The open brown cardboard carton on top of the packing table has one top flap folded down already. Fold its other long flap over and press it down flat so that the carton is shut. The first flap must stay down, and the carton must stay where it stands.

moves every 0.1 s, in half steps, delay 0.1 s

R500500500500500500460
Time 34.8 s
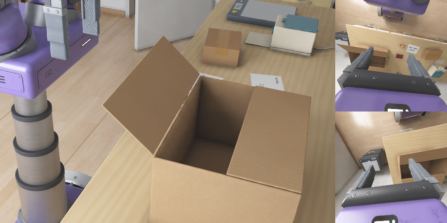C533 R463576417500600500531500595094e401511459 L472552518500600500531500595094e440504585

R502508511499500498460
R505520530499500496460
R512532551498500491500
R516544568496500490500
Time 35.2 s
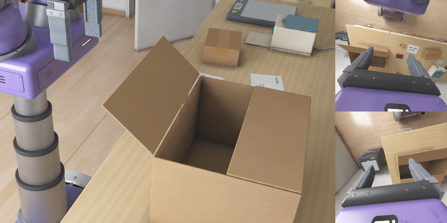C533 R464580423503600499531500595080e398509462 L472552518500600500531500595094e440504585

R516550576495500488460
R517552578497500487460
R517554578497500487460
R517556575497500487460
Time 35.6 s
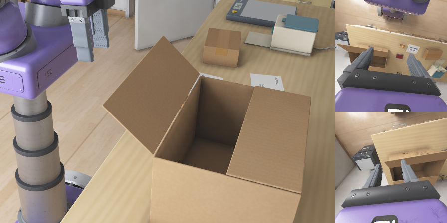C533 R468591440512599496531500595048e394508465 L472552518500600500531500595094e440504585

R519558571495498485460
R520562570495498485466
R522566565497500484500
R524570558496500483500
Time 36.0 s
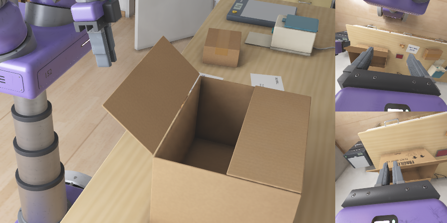C533 R472605455523597492531500595014e396508466 L472552518500600500531500595094e440504585

R524570546497500487500
R522564534499500493500
R516554518
R512540508
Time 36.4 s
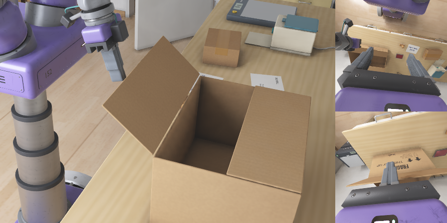C533 R477619463529595491531500595000e407510463 L472552518500600500531500595094e440504585

R507524502
hold
hold
hold
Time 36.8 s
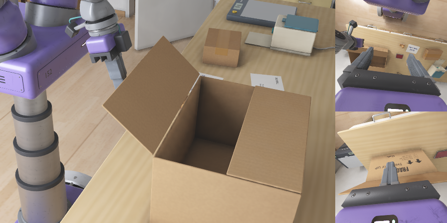C533 R478622463529595491531500595000e410511462 L472552518500600500531500595094e440504585

hold
R513488494
R526472491
R535458488
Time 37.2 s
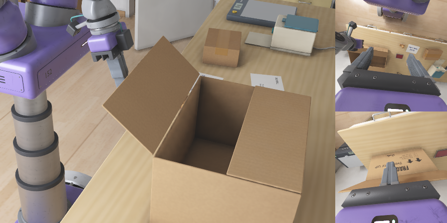C533 R480619462529595491531500595000e410511462 L472552518500600500531500595094e440504585

R541450486
R554446483
R564446479
R573456477
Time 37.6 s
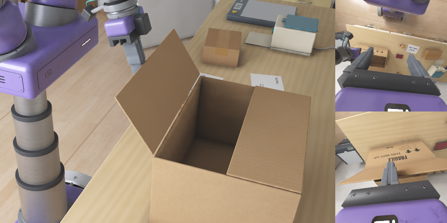C533 R491608458529595491531500595000e411511461 L472552518500600500531500595094e440504585

R581468475
R586488474
R586504474501500502500
R581522472500500503500
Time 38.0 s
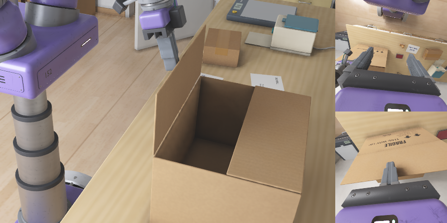C533 R509604453528596492531499595000e424517458 L472552518500600500531500595094e440504585

R577538473500500503500
R570552477500500503500
R560562480500500503500
R545566485
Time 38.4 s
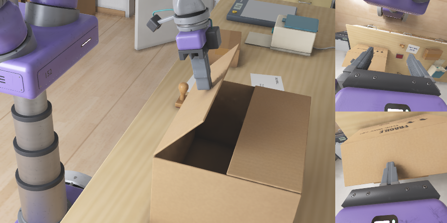C533 R524615448525597492531500595000e440529456 L472552518500600500531500595094e440504585

R534566487500500500500
R522558492e529540488
R513546497
R506534498
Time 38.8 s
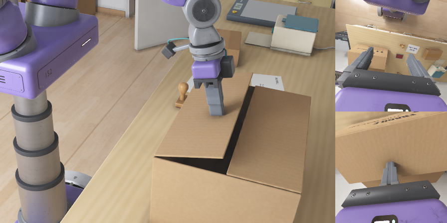C533 R530627446525597492531500595000e448538454 L472552518500600500531500595094e440504585

R502524499
R502512499
hold
hold
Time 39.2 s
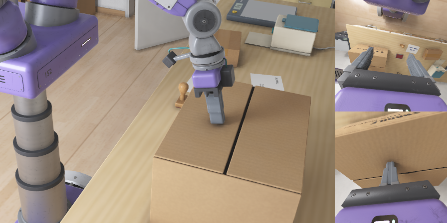C533 R530630446525597492531500595000e449540454 L472552518500600500531500595094e440504585

hold
R498478501
R494448502500500500540
R482420507500500500540
R469412511500500500540
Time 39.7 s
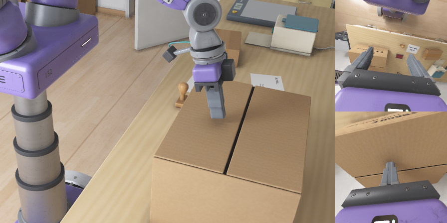C533 R529623446525597492531500595000e445534455 L472552518500600500531500595094e440504585

R461418513500500500540
R459434514501500502540
R465452512501500502540
R472466508500500500540
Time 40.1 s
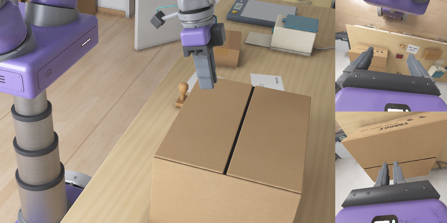C533 R521606449525597492531500595030e435524457 L472552518500600500531500595094e440504585

R485482505500500500540
R497494503500500500540
R500500500501500502528
hold
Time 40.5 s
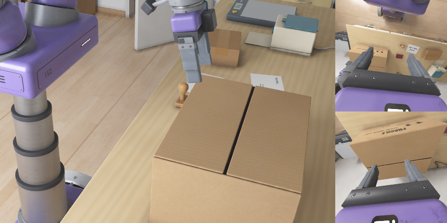C533 R518603450525596492531500595088e432523457 L472552518500600500531500595094e440504585

R500502500500500500500
R500500500
hold
hold
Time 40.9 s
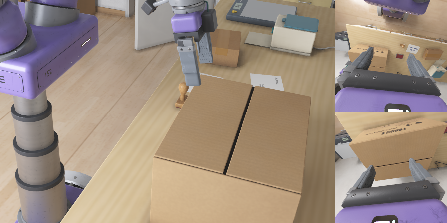C533 R518603450525597492531500595094e432523457 L472552518500600500531500595094e440504585

hold
hold
hold
hold
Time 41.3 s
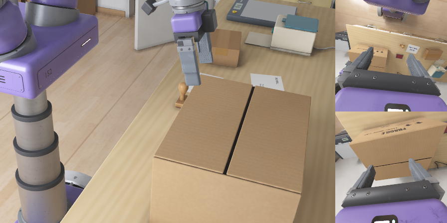C533 R518603450525597492531500595094e432523457 L472552518500600500531500595094e440504585

hold
hold
hold
hold
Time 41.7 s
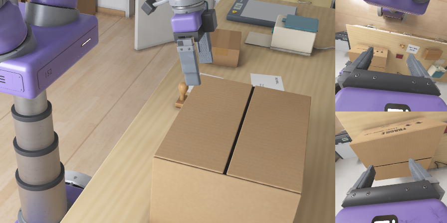C533 R518603450525597492531500595094e432523457 L472552518500600500531500595094e440504585

done
